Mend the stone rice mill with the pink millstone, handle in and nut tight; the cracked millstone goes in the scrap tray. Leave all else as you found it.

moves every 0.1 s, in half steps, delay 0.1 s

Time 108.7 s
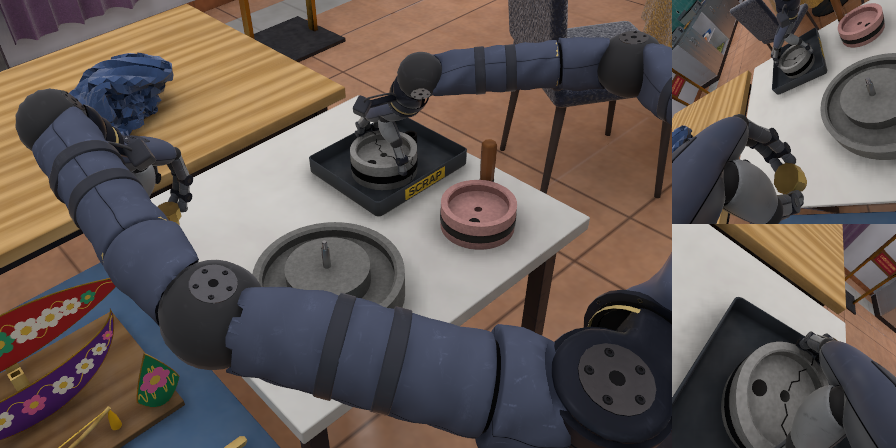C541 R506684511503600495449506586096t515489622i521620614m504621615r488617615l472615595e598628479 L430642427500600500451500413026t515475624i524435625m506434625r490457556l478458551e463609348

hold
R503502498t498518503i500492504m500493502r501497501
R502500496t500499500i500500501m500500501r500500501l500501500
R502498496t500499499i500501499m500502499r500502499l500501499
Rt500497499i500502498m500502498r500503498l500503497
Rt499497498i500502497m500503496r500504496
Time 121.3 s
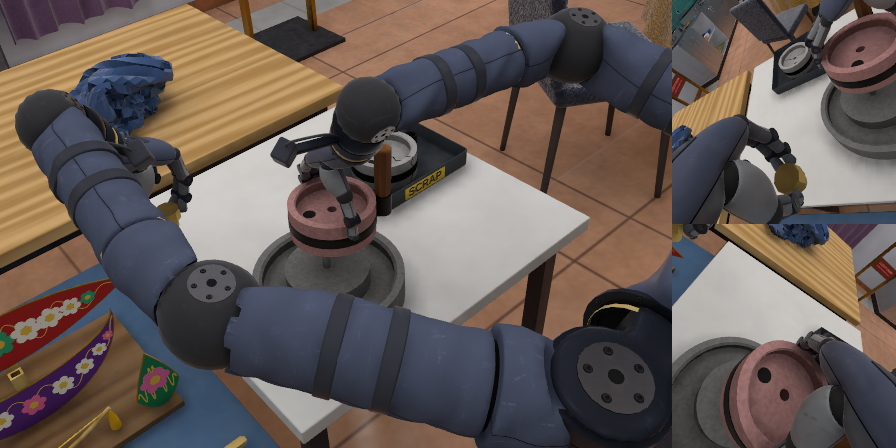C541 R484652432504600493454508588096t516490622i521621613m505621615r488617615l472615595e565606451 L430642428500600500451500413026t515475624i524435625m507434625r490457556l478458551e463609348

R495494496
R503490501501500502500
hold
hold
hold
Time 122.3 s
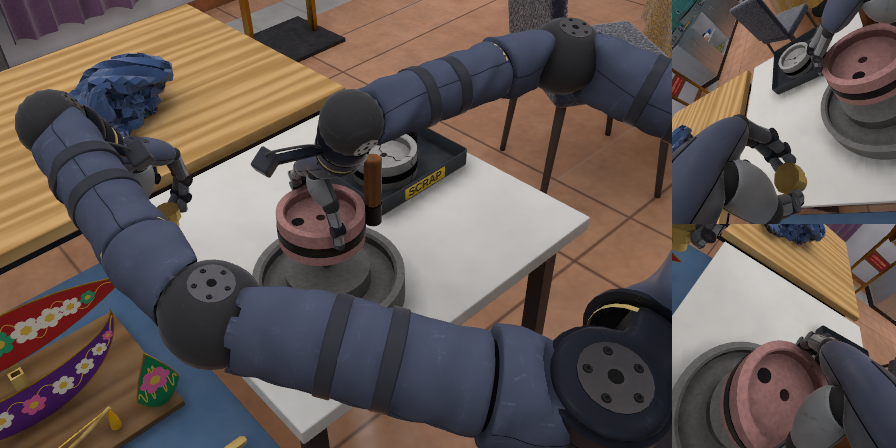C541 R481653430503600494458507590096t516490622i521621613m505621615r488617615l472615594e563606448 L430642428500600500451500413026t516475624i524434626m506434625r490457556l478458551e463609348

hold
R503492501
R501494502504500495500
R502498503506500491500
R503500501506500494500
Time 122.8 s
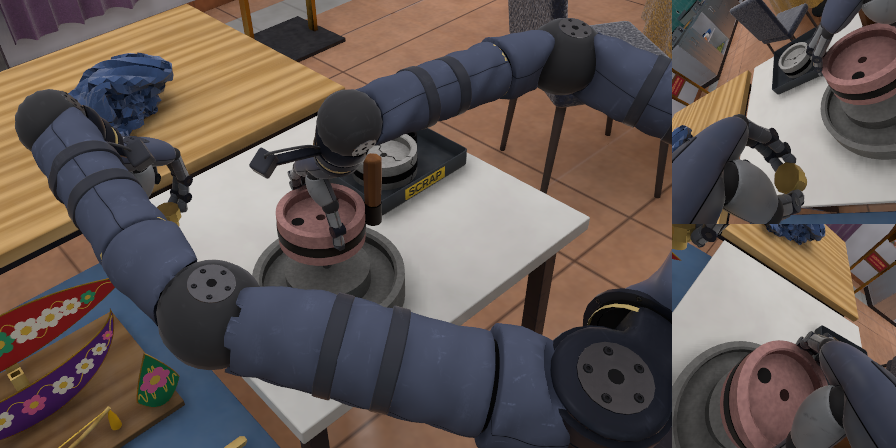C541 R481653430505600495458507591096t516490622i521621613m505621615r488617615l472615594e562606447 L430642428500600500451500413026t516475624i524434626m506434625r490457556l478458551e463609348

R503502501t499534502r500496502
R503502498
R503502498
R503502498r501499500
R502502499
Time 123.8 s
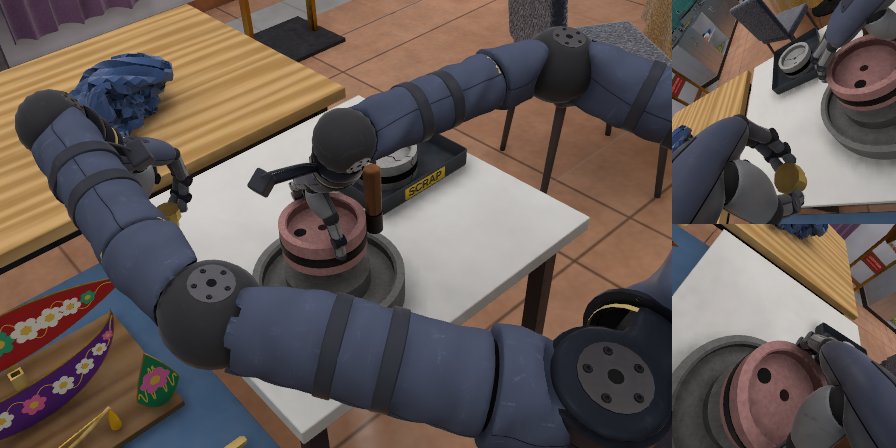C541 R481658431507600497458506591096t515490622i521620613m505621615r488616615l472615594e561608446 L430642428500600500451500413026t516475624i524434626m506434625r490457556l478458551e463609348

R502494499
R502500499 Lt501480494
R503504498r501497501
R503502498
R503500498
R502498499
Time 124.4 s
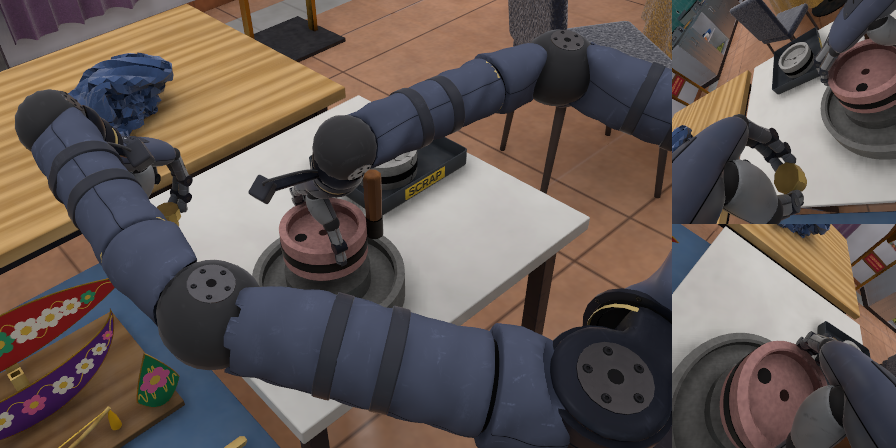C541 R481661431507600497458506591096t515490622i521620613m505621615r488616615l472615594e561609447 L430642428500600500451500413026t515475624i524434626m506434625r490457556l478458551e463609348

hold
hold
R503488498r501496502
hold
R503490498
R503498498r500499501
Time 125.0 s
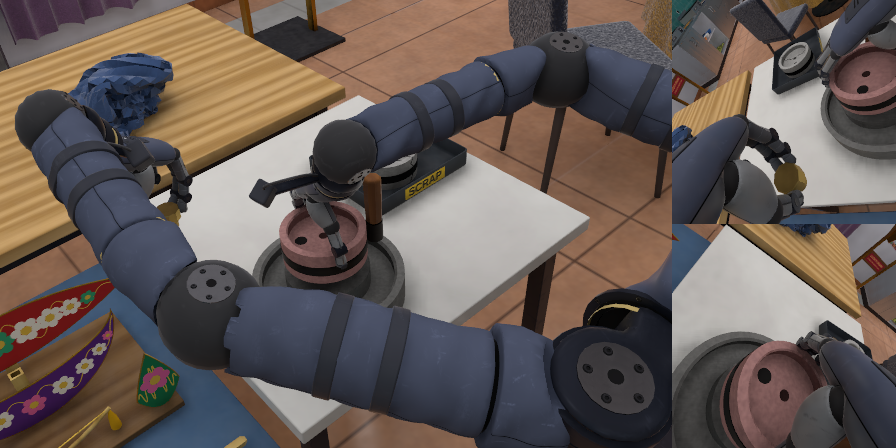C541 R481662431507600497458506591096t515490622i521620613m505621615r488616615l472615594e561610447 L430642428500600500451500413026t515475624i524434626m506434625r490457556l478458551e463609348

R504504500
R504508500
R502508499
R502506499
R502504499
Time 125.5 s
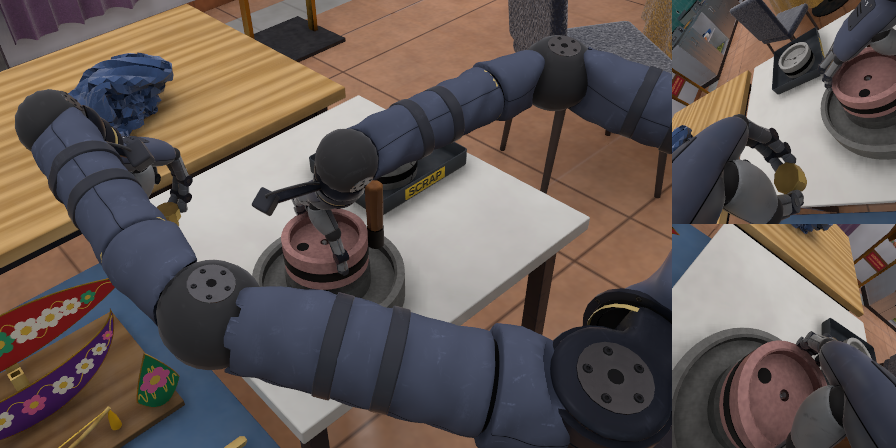C541 R481665431507600497458506591096t515490622i521620613m505621615r487617616l472615594e561612447 L430642428500600500451500413026t515475624i524434626m506434625r490457556l478458551e463609348

R502500499
R503498498
R503498498
R503498498t501534502m499486503r501498500
hold
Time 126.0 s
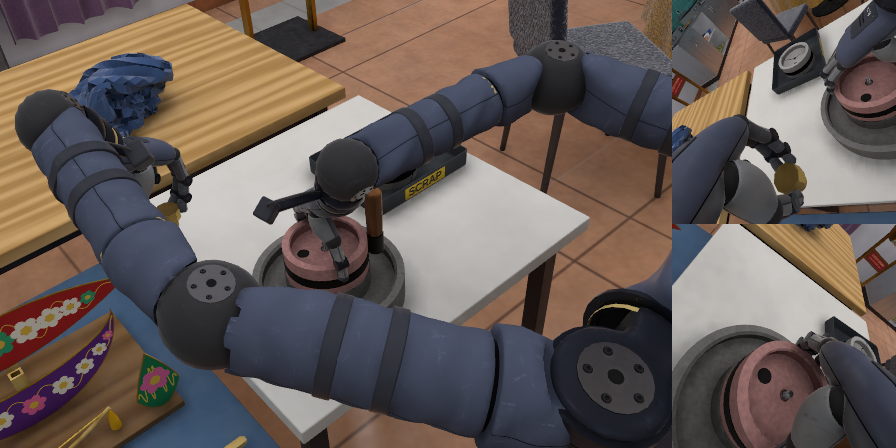C541 R481668431507600497458506591096t515490622i521620613m505621615r487617616l472615594e561613447 L430642427500600500451500413026t515475624i524434626m506434625r490457556l478458551e463609348

R502498499
Rr500497501
Rr500496502
R503506498t500526503i500486506m499490503r500497501
R503502498t500508502i500495502m500497501r500499500l500501500
R503500498t500499500i500501500m500501500r500501499
Rt500498499i500502498m500502498r500503498l500502498
Rt500498498i500503497m500503497r500504497l500504497
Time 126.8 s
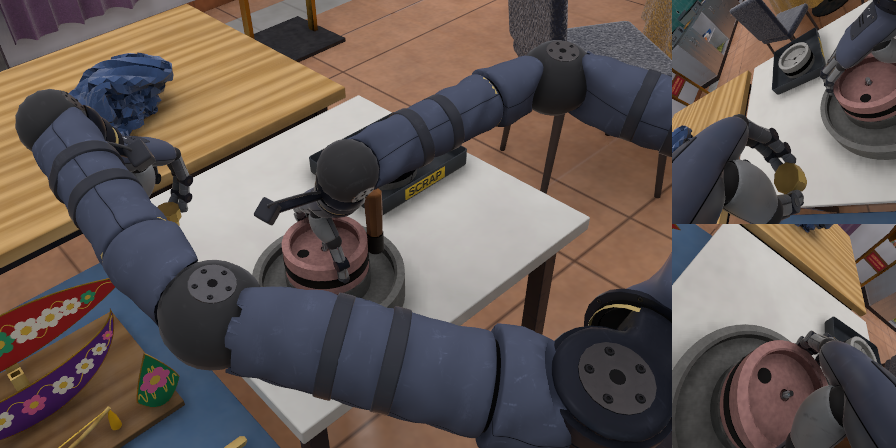C541 R481668431507600497458506591096t515487621i521622612m505623615r487618614l472615594e560613447 L430642427500600500451500413026t515475624i524434626m506434625r490457556l478458551e463609348

Rt501497498m500504496r500505497l499504496
R502498499t500487494i500504498m499506495r500510493l498507492
Rt499480487i499505497r500509493l498507492
Rt499482489r500507494
R498500501t500491492i500502499
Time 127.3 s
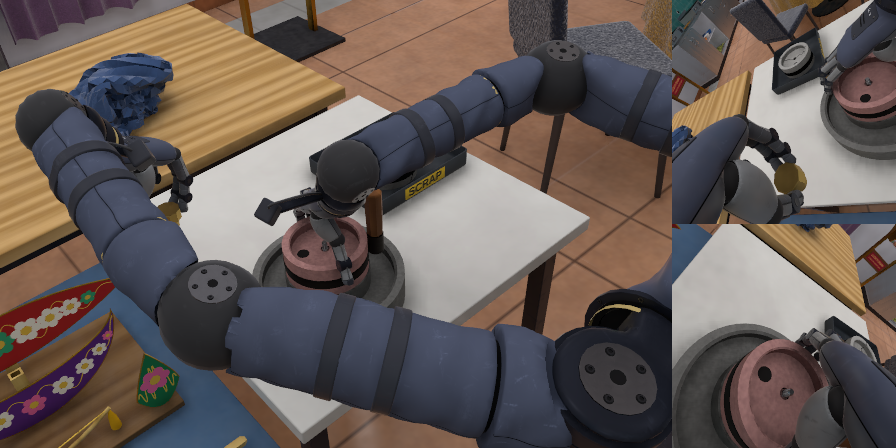C541 R482668430507600497458506591096t515469612i521628608m504630608r487629606l470623586e560613447 L430642427500600500451500413026t515475624i524434626m506434625r490457556l478458551e463609348

Rt500497497
hold
hold
R498480501498500504500
R497458499496500505500
R496438498499498506500
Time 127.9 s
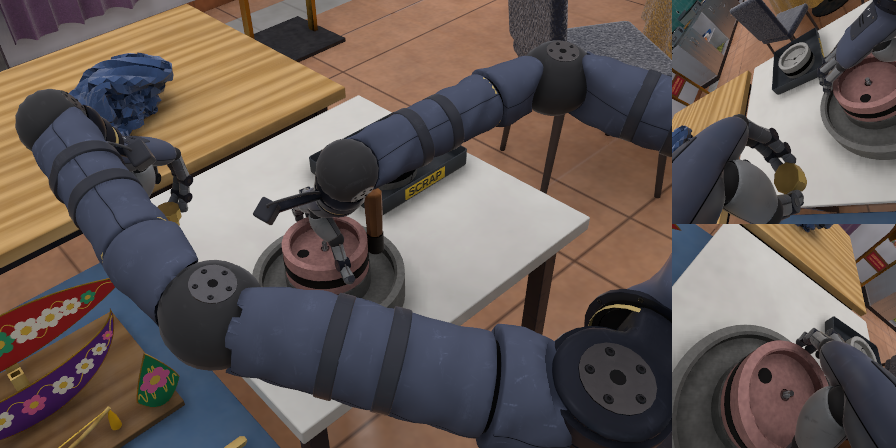C541 R481667431506600496458506591096t515464607i521629607m504630608r487631604l469625584e561613447 L430642427500600500451500413026t515475624i524434626m506434625r490457556l478458551e463609348

R495426496500498507500
R499420498502496506500
R504420502505494504500
R517426513507490503500 L502498499500492500500
R531440523507484503500 L502498499500482500500
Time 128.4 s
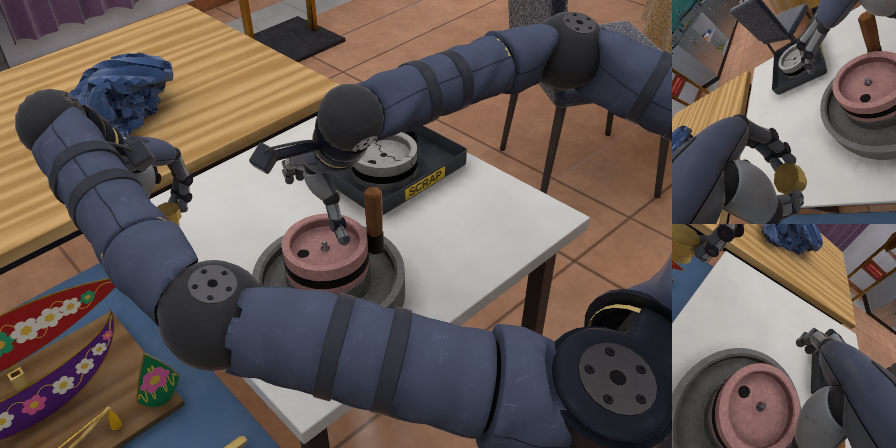C541 R480648430501600497455503589096t515464607i521629607m504630608r487631604l469625584e563603447 L430642427500600500451500413026t515475624i524434626m506434625r490457556l478458551e463609348

R548460536504480502500 L502498499500472500500
R559476545500480500500e564496568 L504498500500466500500
R562486550497480499500 L504498500500464500500e498488456
R562488551499478498500 L504498500501464502500
R562488550500478500500 L503498498501464502500
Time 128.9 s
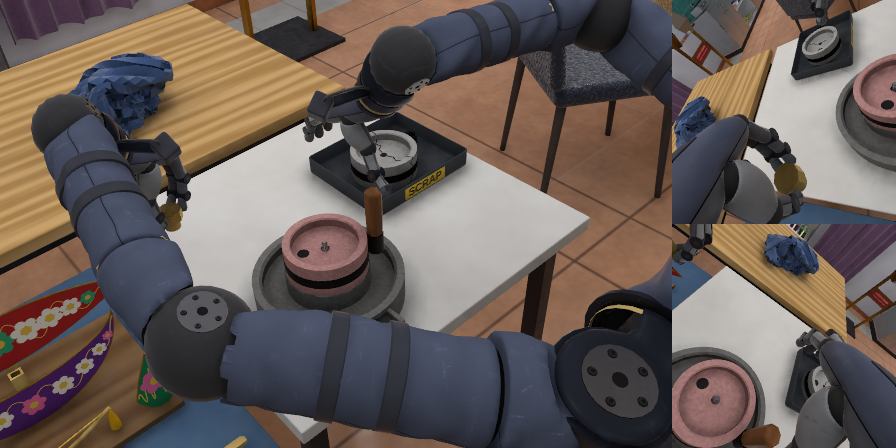C541 R493637441500600500440500580096t515464607i521629607m504630608r487631604l469625584e578598461 L431642427501600500475500403026t515475624i524434626m506434625r490457556l478458551e462608339

R564488549500478500500 L503498498500464500500
R564490549500478500500 L502498499500462500500
R564492549500478500500 L504498500500462500500
R565494547499476498500 L506498498500464500500
R566496546499476498500 L509498499500464500500e505482482
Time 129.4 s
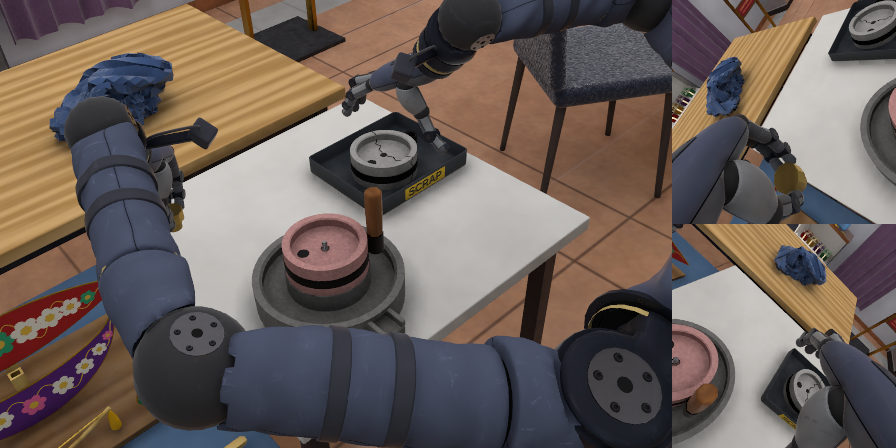C541 R510635454499600500425499566096t515464607i521629607m504630608r487631604l469625584e600600476 L431642427500600500509500400026t515475624i524434626m506434625r490457556l478458551e462606331

R566498546500476500500 L513498499500464500500
R568498545500476500500 L519500500500464500500
R568500545499476498500 L524500501500464500500
R564500542499478498500 L530500502500462500500
R550500535500482500500 L530500502500462500500e509474499
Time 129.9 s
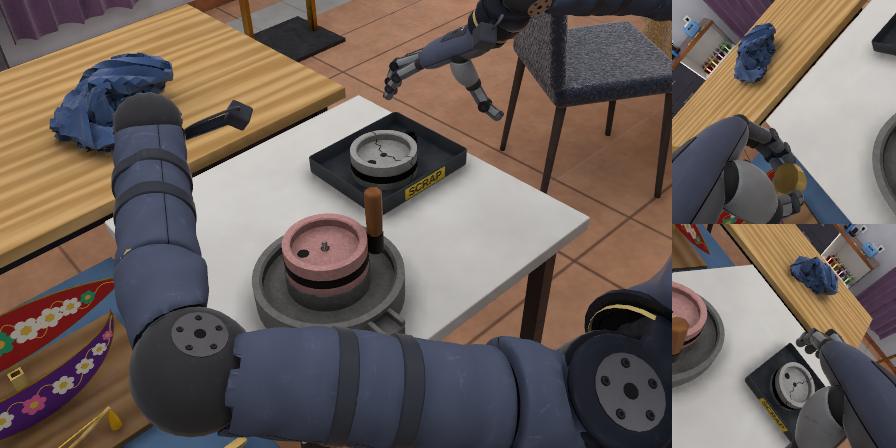C541 R528634467500600500412500547096t515464607i521629607m504630608r487631604l469625584e623607483 L435642427500600500542500409026t515475624i524434626m506434625r490457556l478458551e463601327

R534500524500488500500 L530500502500464500500
R517502513500494500500 L529502501500464500500
L529504501500462500500
L529502501500462500500
L532498501500464500500e512474523
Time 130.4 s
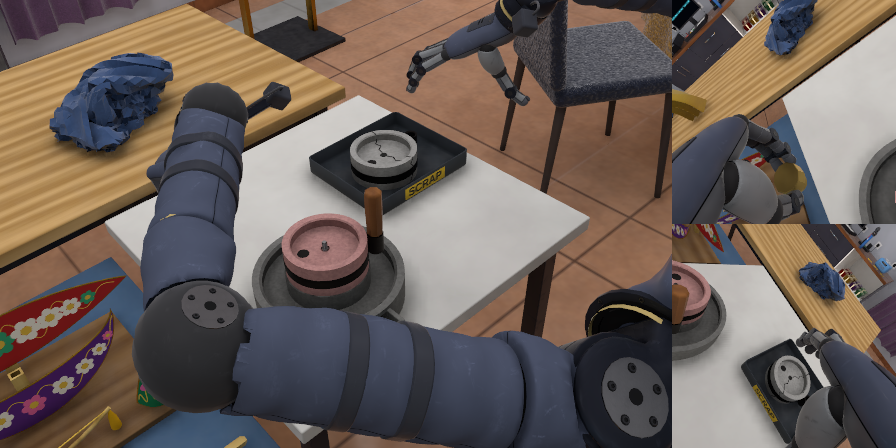C541 R536634473500600500407500538096t515464607i521629607m504630608r487631604l469625584e633610484 L443643427500600500571500429026t515475624i524434626m506434625r490457556l478458551e465595329

L532500501500464500500
L530500502500464500500
R500498500 L530500502499462498500
L530502502499462498500
L530502502500464500500e516476540
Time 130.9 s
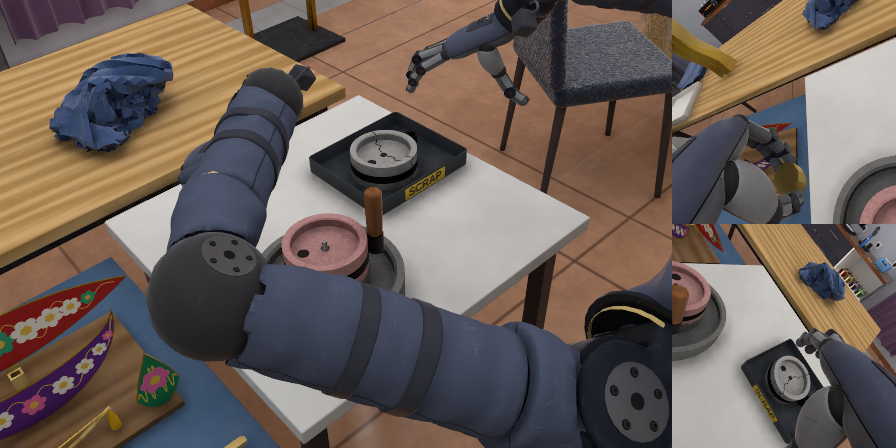C541 R536634473500600500407500538096t515464607i521629607m504630608r487631604l469625584e633611484 L451643428500600501591500458026t515475624i524434626m506434625r490457556l478458551e468590336

L532502501498464501500
L532500501498464501500
L530500502500464500500
L531502504500464500500
L533504503499464498500
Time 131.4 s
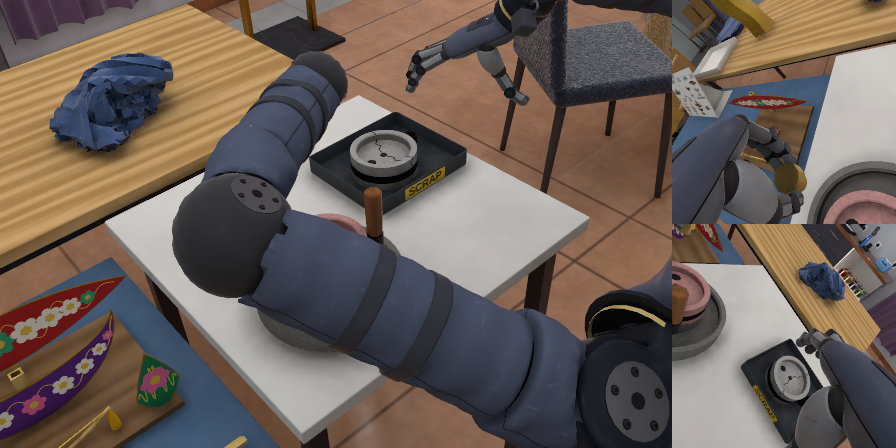C541 R536634473500600500407500538096t515464607i521629607m504630608r487631604l469625584e633610484 L460644428499600500600501491026t515475624i524434626m506434625r490457556l478458551e472584347

L538508504499464498500e522488546
L542512507500464500500
L543516508500464500500
L544518510500464500500
L547520511500462500500
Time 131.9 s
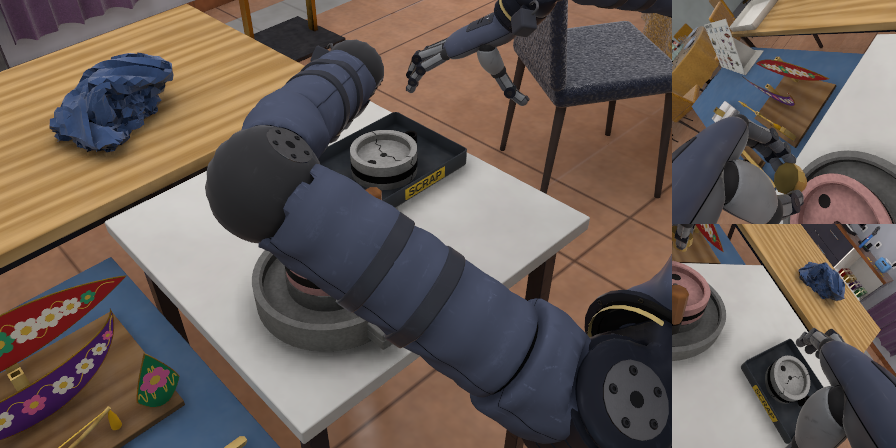C541 R536634473500600500407500538096t515464607i521629607m504630608r487631604l469625584e633610484 L470647430500600500597500525026t515475624i524434626m506434625r490457556l478458551e478582359

L547520511500464500500
L536514508500472500500
L525510506499482498500e516500525
L513504501499492498500t500480495
hold
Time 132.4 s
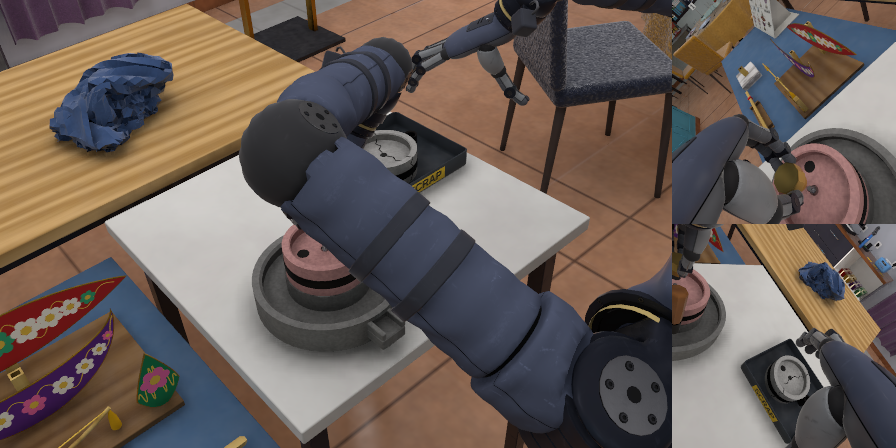C541 R536634473500600500407500538096t515464607i521629607m504630608r487631604l469625584e633610484 L481652433500600500586500552026t515475624i524434626m506434625r490457556l478458551e483584371

hold
L500500500500500500500
hold
Lt503480494m500509497
L500504500
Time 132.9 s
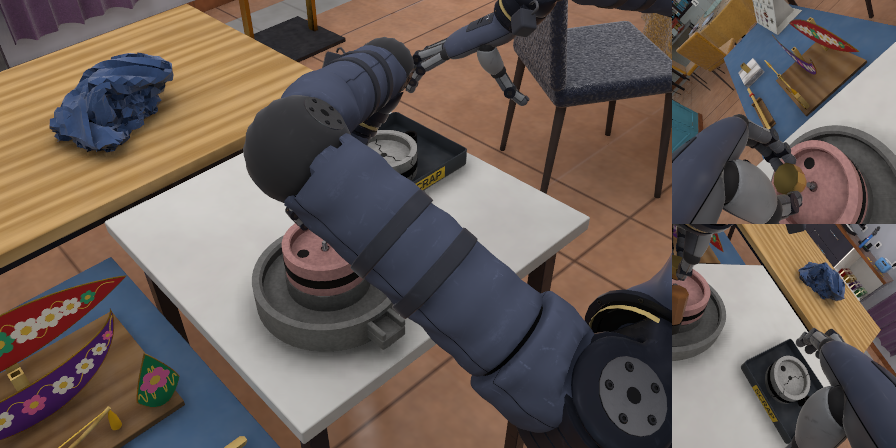C541 R536634473500600500407500538096t515464607i521629607m504630608r487631604l469625584e633610484 L481652433500600500585500553026t514475624i524435625m506434625r490457556l478458551e483584372

L500512500
L500518500
L500520500
L500516500
L500512500
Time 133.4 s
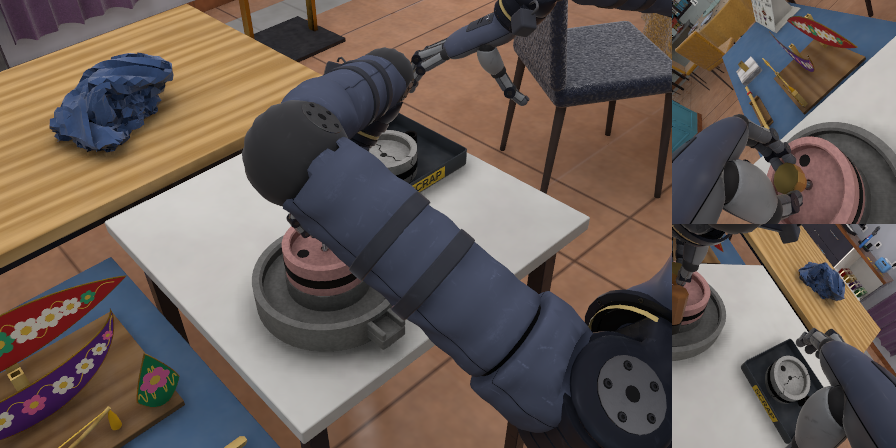C541 R536634473500600500407500538096t515464607i521629607m504630608r487631604l469625584e633610484 L481656433500600500585500552025t514475624i524435626m507434625r490457556l478458551e483585372

L500512500
L500512500
L502510499
L502508499
L502508499
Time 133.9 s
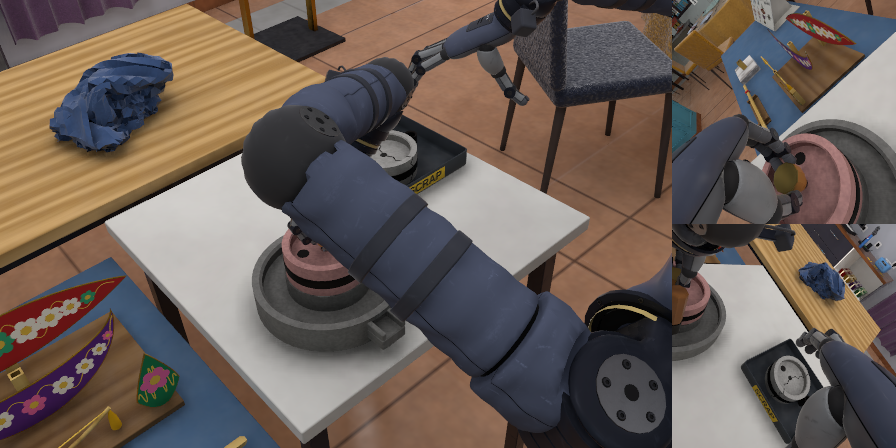C541 R536634473500600500407500538096t515464607i521629607m504630608r487631604l469625584e633610484 L481659433499600500585501553025t514474624i524435626m507434625r490457556l478458551e482587373

L500510500
L501508502
L503504501
hold
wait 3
L502504499500514500500
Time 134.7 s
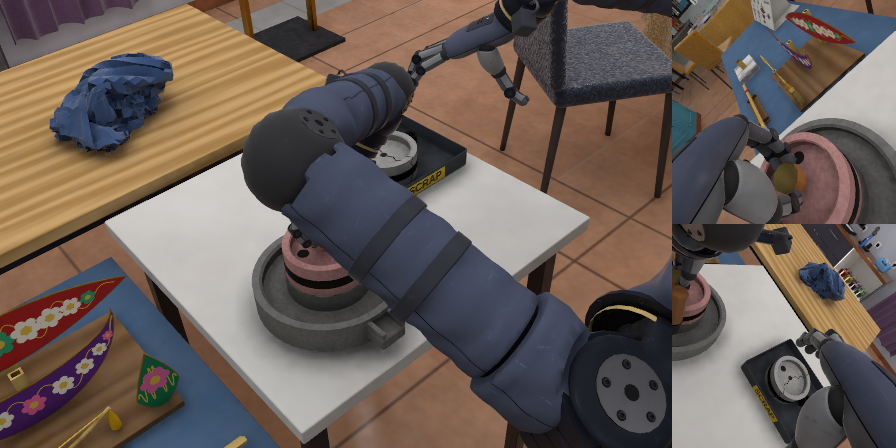C541 R536634473500600500407500538096t515464607i521629607m504630608r487631604l469625584e633610484 L481660433499600500585501553025t515474624i524434626m507434625r490457556l478458551e482588373

L502504499500530500500t503481494i498512496
L502504499501548497500
L500504500501560497500e483490461
L501504502500564500500
L503502501500564500500
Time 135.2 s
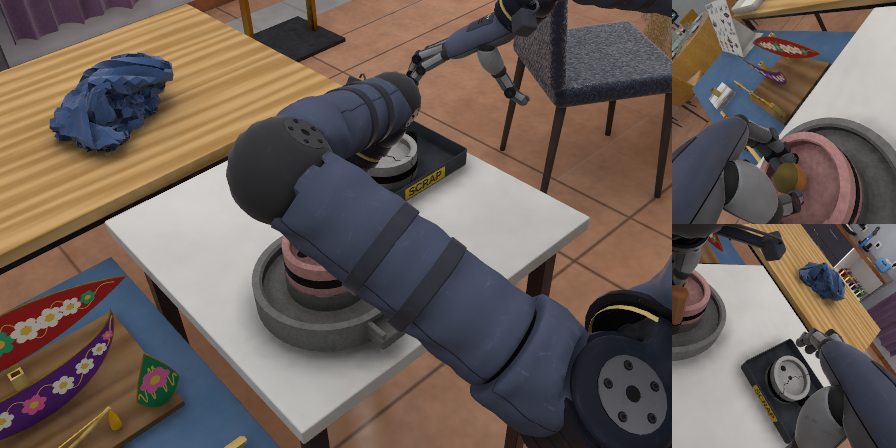C541 R536634473500600500407500538096t515464607i521629607m504630608r487631604l469625584e633610484 L481660433500600500597500523026t516475624i524434625m507434625r490457556l478458551e479586367

L503502501500566500500
L503502501500566500500e475504445
L503502501500566500500
L502502499499566498500
L502502499499566498500e474518440
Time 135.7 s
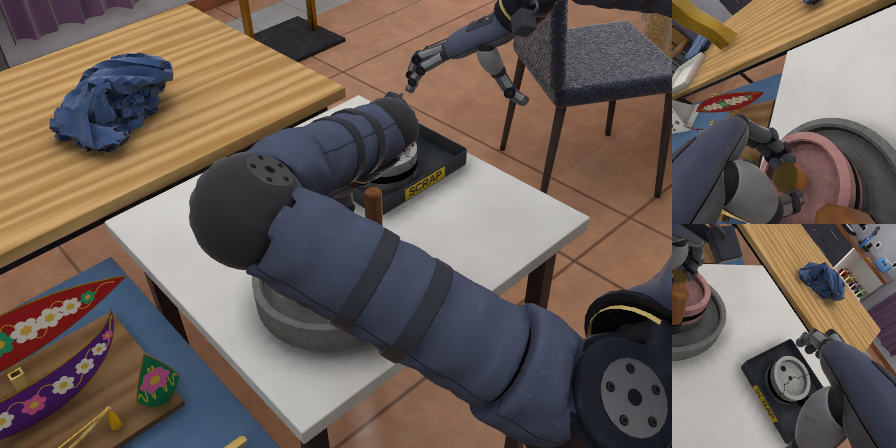C541 R536634472500600500407500538096t515464607i521629607m504630608r487631604l469625584e633610484 L481660433499600500593501464025t516474624i524434625m507434625r490457556l478458551e473587353

L502502499502566499500
L502502499502566499500
L502502499500564500500e482524450
L502502499500564500500
L502502499500566500500
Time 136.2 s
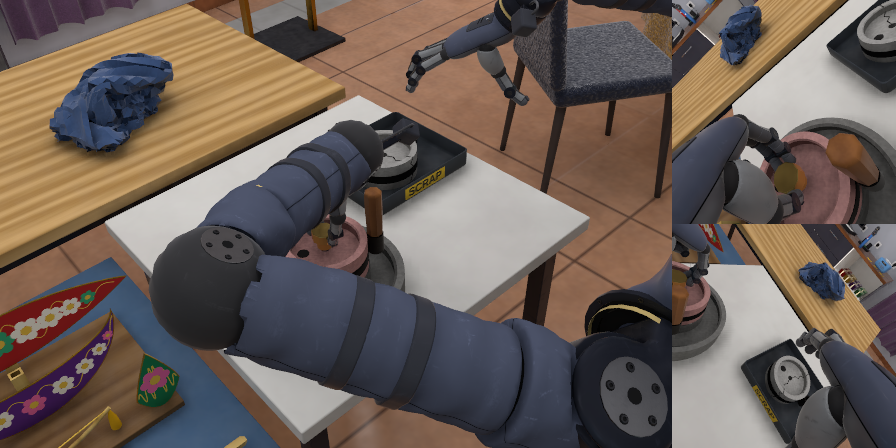C541 R536634473500600500407500538096t515464607i521629607m504630608r487631604l469625584e633610484 L481660433500600500556500417026t516474624i524434625m507434625r490457556l478458551e467593338

L502502499500566500500t500481495i498512497
L502502499501564497500
L502502499501564497500
L502502499500564500500
L501502497500564500500e492530505
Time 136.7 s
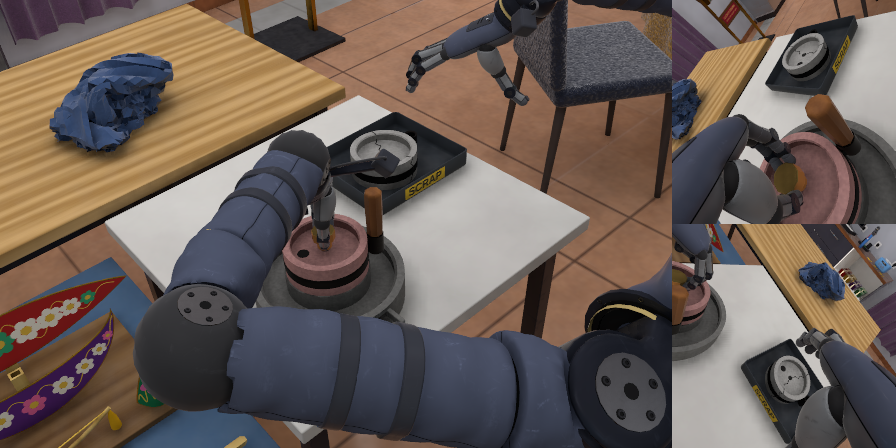C541 R536634473500600500407500538096t515464607i521629607m504630608r487631604l469625584e633610484 L481660433500600500499500400026t515475624i524435626m507434625r490457556l478458551e463601331

L499502498500566500500
L499502498500566500500
L499502498499564498500
L500504500499564498500
L500502500500562500500e501516547
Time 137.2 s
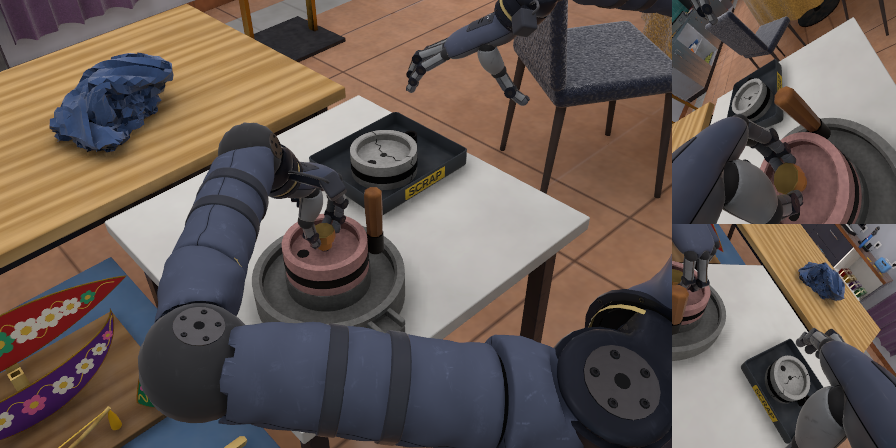C541 R536634473500600500407500538096t515464607i521629607m504630608r487631604l469625584e633610484 L481660433500600500442500418026t515475624i524435626m507434625r490457556l478458551e461610336

L500502500500550500500
L500502500498534501500
L500502500498518501500
hold
hold
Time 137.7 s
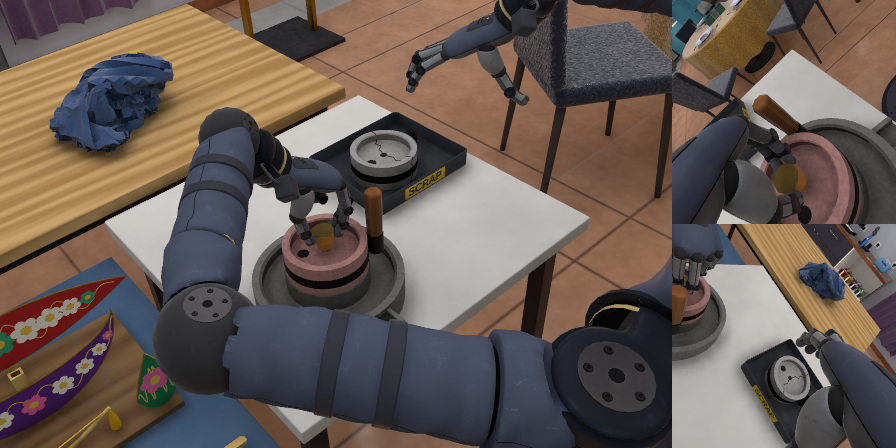C541 R536634473500600500407500538096t515464607i521629607m504630608r487631604l469625584e633610484 L481660433500600500415500447026t515475624i524435626m507434625r490457556l478458551e462613344

L500504500t501485497i499508498m500507498
Lt500495499i500503499m500502499
L499502498t500501500i500499500m500499500
Lt500502500i500498500m500498500
Lt500503500i499497500m500497500
L500502500t500504500i500496500m500496500
Lt500510500i500486500m500488500r500502504l501502502
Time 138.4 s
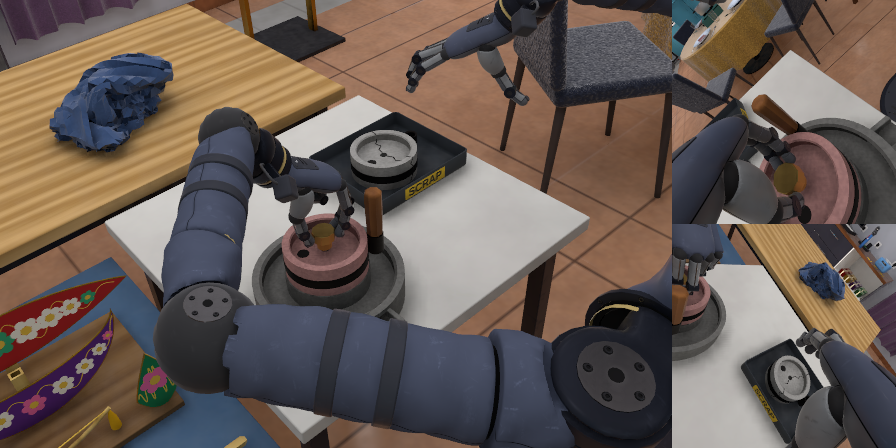C541 R536634473500600500407500538096t515464607i521629607m504630608r487631604l469625584e633610484 L481660433500600500415500447031t515478624i524432626m507432625r490457556l478458551e462613345

Lt500507500i500489500m500490500r500501504l500501503
Lr500502507l501502506
Li500499500l500501504
L500498500500498500500r500500503
L500498500500480500500r500500502l500500502
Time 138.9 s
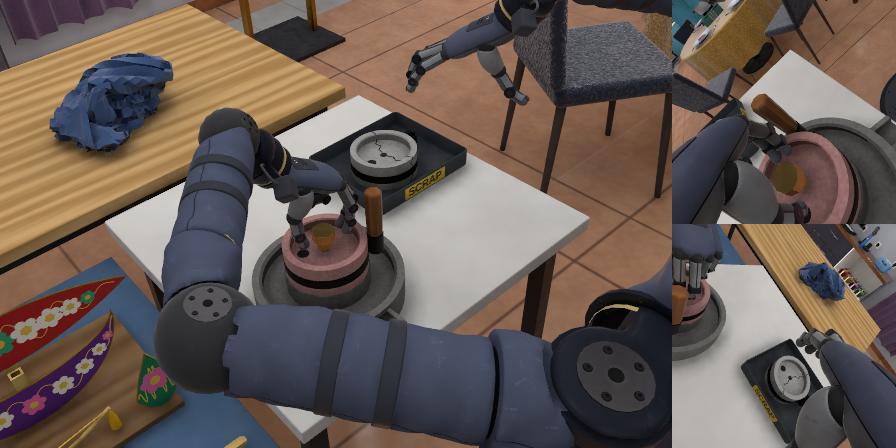C541 R536634473500600500407500538096t515464607i521629607m504630608r487631604l469625584e633610484 L481661433500600500415500447050t515486624i524420626m507421625r490459563l479460556e462613345

L500500500500456500500r500500502
L499500498500432500500l500500502e499476449
L499498498501418502500r500500502
L502498499503418501500e509450454
L502500499502422499500
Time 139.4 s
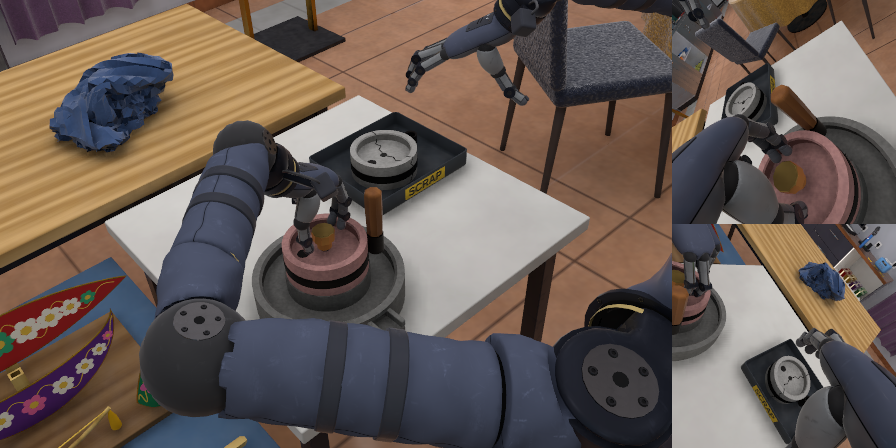C541 R536634473500600500407500538096t515464607i521629607m504630608r487631604l469625584e633610484 L481660433500600500448499414051t515486624i524420626m507421625r490459565l479460559e461608335

L500498500500424500500
L500500500500426500500
L502500499500428500500e513468509
L503500501500424500500e504496521
L499500503500418500500e502504537
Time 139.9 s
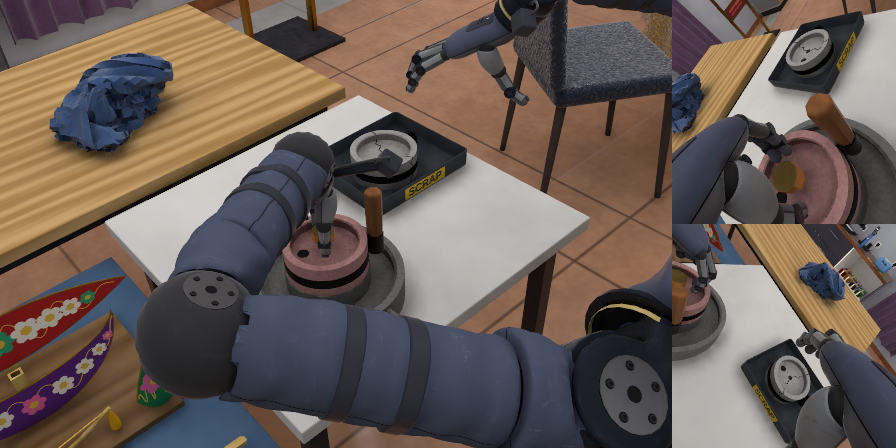C541 R536634473500600500407500538096t515464607i521629607m504630608r487631604l469625584e633610484 L481661433500600500516500401051t515486624i524420626m507421625r490459566l478460559e465596332

L499500503500412500500
L500500500500408500500
L501498502500408500500e527468580
L501498502498406501500
L500500500498406501500
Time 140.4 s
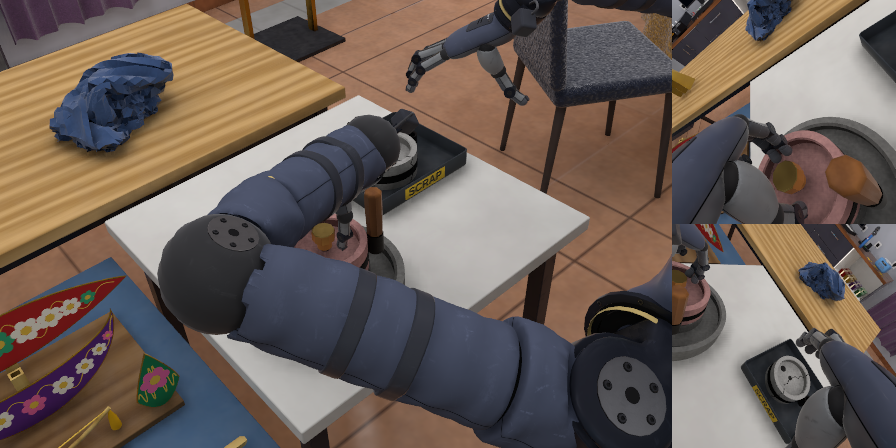C541 R536634473500600500407500538096t515464607i521629607m504630608r487631604l469625584e633611484 L481661433500600501583500444051t515486624i524420626m507421625r490459566l478460559e468592347

L500500500497406499500e536486584
L500500500497406499500e543484579
L502502499497406499500e541492573
L503502501500422500500
L503500501500444500500
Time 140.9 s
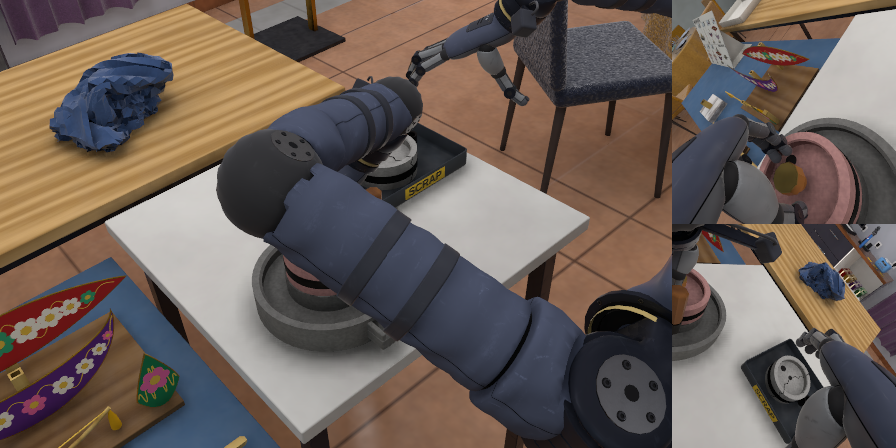C541 R536634473500600500407500538096t515464607i521629607m504630608r487631604l469625584e633611484 L481660433500600500596500528051t515486624i524420626m507421625r490459566l478460559e478588368

L500500500499468498500
L499500498
L499500498500498500500
hold
Lt500498500i500502500m500501500
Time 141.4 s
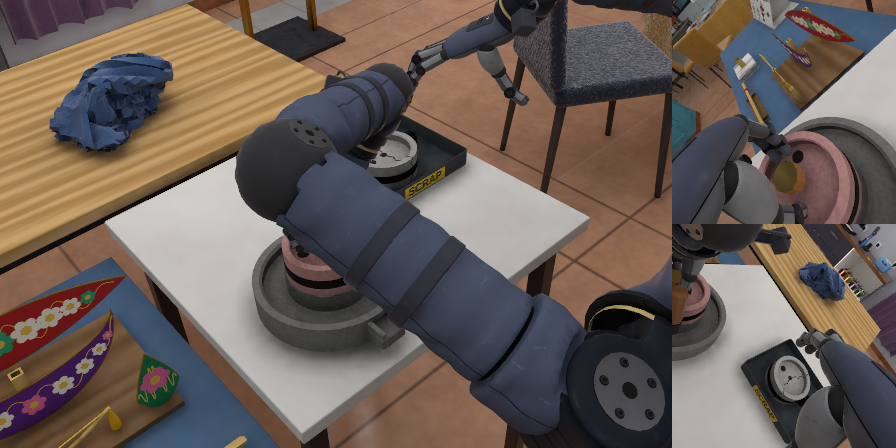C541 R536634473500600500407500538096t515464607i521629607m504630608r487631604l469625584e633610484 L481660433500600500585500553051t515486624i524420626m507421625r490459566l478460559e480590373

Lt500495500i500505500m500505500
Lt500495500i500506500
Lt500495500i500506500m500505500
Lt500496500i500507500m500505500
Lt500496500i500507500m500505500
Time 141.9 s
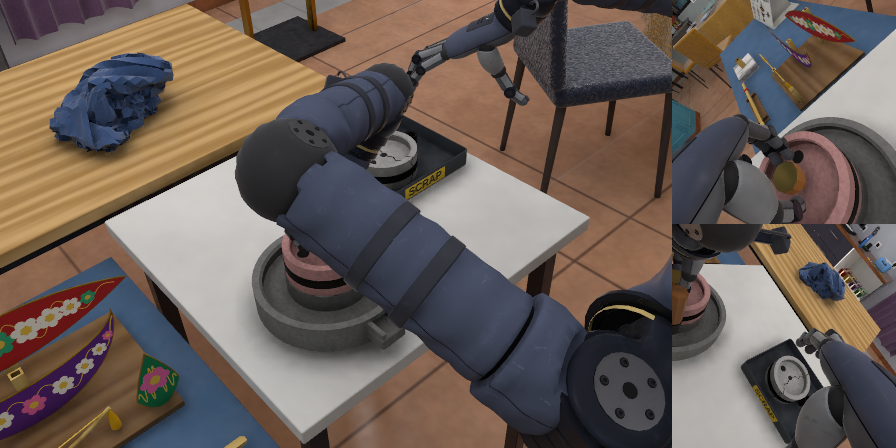C541 R536634473500600500407500538096t515464607i521629607m504630608r487631604l469625584e633610484 L481660433500600500585500553039t515480624i524427626m507426625r490459566l478460559e480590373

Lt500496500i500507499m500505500
Lt500496500i500507499m500505500
Lt500496500i500501500m500505500
Lt500501500m500505500
Lt500494499i499504499m500502499r500500499
Lt501487497i499508498m499505498r500500497l501500498
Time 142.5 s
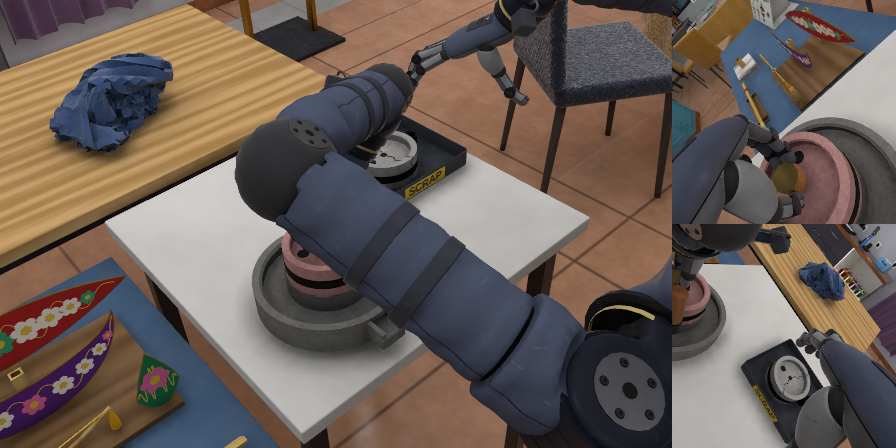C541 R536634473500600500407500538096t515464607i521629607m504630608r487631604l469625584e633610484 L481660433500600500585500553030t515477625i524433626m507433626r490459566l478460559e480590373

L503500501t501485496i499509497m499506497
Lr500500497l501500497
Lt501486497i498509498m500507498r500500497
Lr500500497l500500498
Lr500500497l500500498
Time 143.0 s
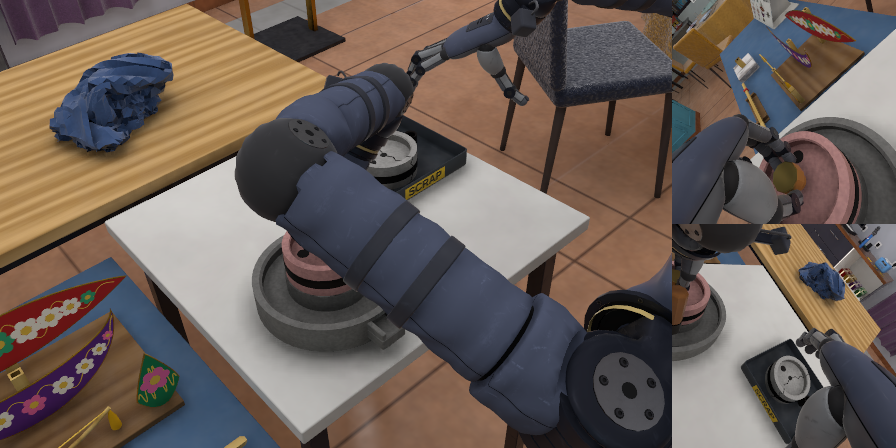C541 R536634473500600500407500538096t515464607i521629607m504630608r487631604l469625584e633610484 L481661433500600500585500553027t515475624i524433626m506433625r490459562l479460556e480590373

Lt501484496i499511497m500508497r500500497l500500498
Lt501482495i498512496m500510496l500499498
L500502500t501481494i498513496r500499497l500499498
L500502500500512500500l500499498
L502502499500530500500
L502502499500550500500r499499499l500499499e488488470
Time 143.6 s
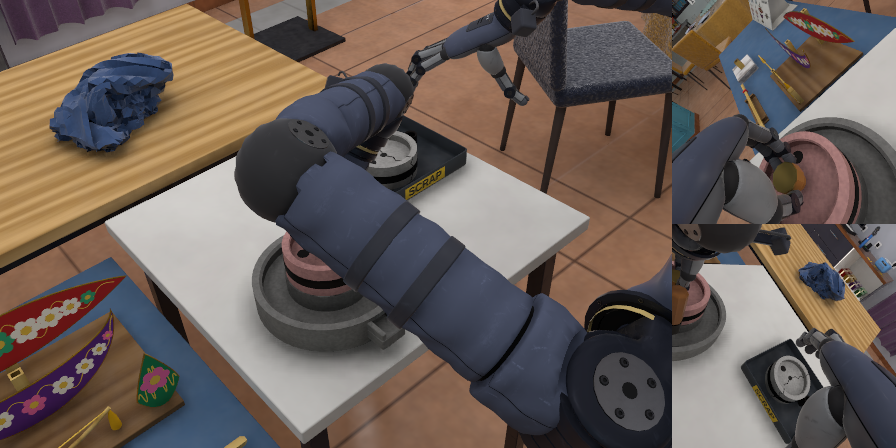C541 R536634473500600500407500538096t515464607i521629607m504630608r487631604l469625584e633610484 L481661433500600500587500550026t515475624i524434625m506434625r490459557l479459552e480590372

L500502500500566500500
L502500499500574500500
L502502499500576500500i498512497r500499499e473498442
L500502500500576500500
L502500499500576500500
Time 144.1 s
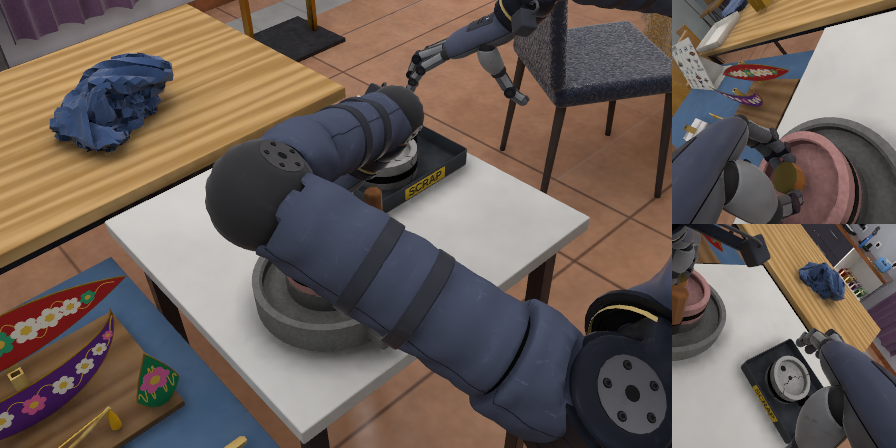C541 R536634473500600500407500538096t515464607i521629607m504630608r487631604l469625584e633610484 L481661433500600500600500493026t515475624i524434625m506434625r490458556l478458551e475588361

L502502499500576500500e471516431
L502502499499576498500
L502500499499576498500
L502502499500576500500e478528436
L502502499502576499500
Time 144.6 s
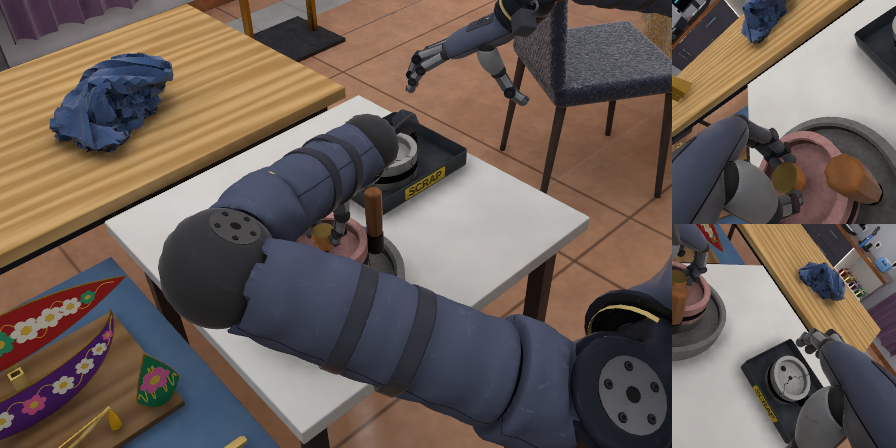C541 R536634473500600500407500538096t515464607i521629607m504630608r487631604l469625584e633610484 L481661433500600500571500429026t515475624i524434626m506433625r490457556l478458551e467593343

L501500497502576499500
L501502497499576498500
L500502500499576498500e491528478
L499500498500576500500
L499500498500576500500
